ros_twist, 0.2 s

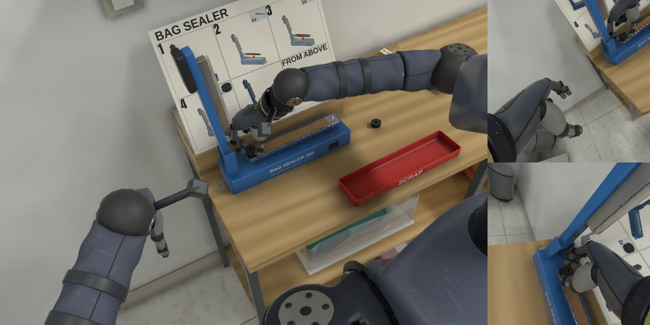R 578 97 89, 0 -1 -100, 74 67 -1, 19, tips 16 31 124, 24 64 125, 7 66 125, -10 40 60, -21 39 54. L 395 357 185, 0 0 -100, -100 0 0, 70, tips 15 -4 125, 24 -89 126, 6 -89 125, -10 -40 66, -22 -39 60. Base. Camera -74 310 810, 64 -19 -74, -41 -90 -12

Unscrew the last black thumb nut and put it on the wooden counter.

right_twist: {linear: {x: 0.001, y: -0.003, z: 0.000}, angular: {x: -0.01, y: -0.02, z: 0.24}}
right_gripper: {position: 0.022}
right_thumb: {thumb_x: -0.002, thumb_y: -0.027, thumb_z: 0.006}
right_index: {index_x: -0.001, index_y: 0.015, index_z: 0.004}
right_middle: {middle_x: 0.000, middle_y: 0.020, middle_z: 0.006}
right_ring: {ring_x: 0.001, ring_y: -0.001, ring_z: 0.006}
right_little: {little_x: -0.002, little_y: 0.000, little_z: 0.010}
left_twist: {linear: {x: 0.000, y: 0.000, z: 0.000}, angular: {x: 0.00, y: 0.00, z: 0.00}}
left_gripper: {position: 0.070}
left_thumb: {thumb_x: 0.000, thumb_y: 0.000, thumb_z: 0.000}
left_index: {index_x: 0.000, index_y: 0.000, index_z: 0.000}
left_middle: {middle_x: 0.000, middle_y: 0.000, middle_z: 0.000}
left_ring: {ring_x: 0.000, ring_y: 0.000, ring_z: 0.000}
left_little: {little_x: 0.000, little_y: 0.000, little_z: 0.000}
cmd_vel: {linear: {x: 0.000, y: 0.000}, angular: {z: 0.00}}
